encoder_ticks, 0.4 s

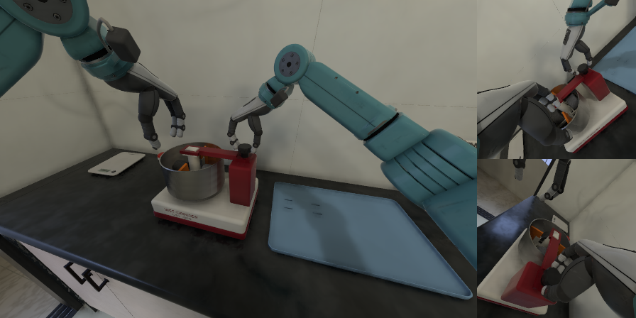R joints 110 13 -63 63 90 -82 -8, 604 -16 265, 0 0 -100, 51 86 0, 38, tips 15 18 125, 21 72 125, 4 71 125. L joints 119 38 -61 101 84 -101 45, 509 151 331, 0 0 -100, -96 29 0, 50, tips 15 -14 124, 21 -79 125, 4 -79 125. Torso joints 225. Base. Head 0 29. Camera 194 0 455, 87 0 -49, 0 -100 0
3296,2198,1327,2767,3068,1112,1958,38,15,18,125,21,72,125,4,71,125,3399,2475,1351,3199,3001,902,2565,50,15,-14,124,21,-79,125,4,-79,125,225,0,0,2048,2049,2383

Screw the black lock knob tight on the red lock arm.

3300,2211,1312,2810,3031,1122,2061,20,17,45,117,20,56,121,4,63,123,3399,2475,1351,3199,3001,902,2565,50,15,-14,124,21,-79,125,4,-79,125,225,0,0,2048,2049,2383
